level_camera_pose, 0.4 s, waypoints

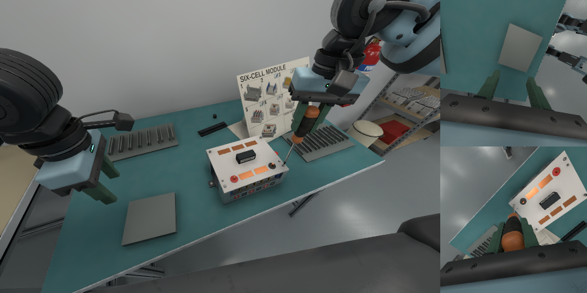R 198 221 273, 1 100 -2, -99 1 16, 29. L -232 284 152, 0 100 -1, 35 -1 -94, 52. Base. Head -9 47. Camera 477, 0 73 68, 100 0 0
R550555318501600498401501516029 L442571288500600499535499406052 B500500500 E500500

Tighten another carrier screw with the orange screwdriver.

R550555318502600499428501430000
